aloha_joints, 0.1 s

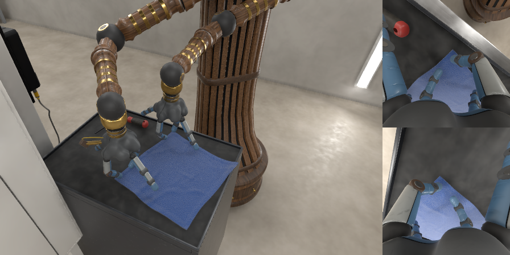R joints 97 67 -93 94 66 -88 -125, 480 -718 912, 0 -1 -100, -54 84 0, 35, tips 0 -27 179, 146 0 157, 0 27 178, -146 0 157. L joints -93 68 75 50 -58 -88 -13, 347 -513 916, -7 -5 -100, -55 84 0, 36, tips 0 28 179, 146 0 157, 0 -28 179, -137 0 165. Torso joints 426. Camera 1118 -718 1647, -70 27 -66, 35 94 2
[-1.621, 1.180, 1.309, 0.881, -1.020, -1.527, -0.220, 0.18, 0.000, 0.028, 0.179, 0.146, 0.000, 0.157, 0.000, -0.028, 0.179, -0.137, 0.000, 0.165, 1.700, 1.170, -1.629, 1.639, 1.156, -1.542, -2.190, 0.18, 0.000, -0.027, 0.179, 0.146, 0.000, 0.157, 0.000, 0.027, 0.178, -0.146, 0.000, 0.157, 0.426]

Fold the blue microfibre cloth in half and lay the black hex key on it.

[-1.620, 1.179, 1.310, 0.878, -1.018, -1.525, -0.219, 0.18, 0.000, 0.027, 0.179, 0.146, 0.000, 0.157, 0.000, -0.027, 0.179, -0.143, 0.000, 0.160, 1.698, 1.168, -1.630, 1.634, 1.155, -1.539, -2.193, 0.18, 0.000, -0.027, 0.179, 0.146, 0.000, 0.157, 0.000, 0.028, 0.179, -0.146, 0.000, 0.157, 0.426]
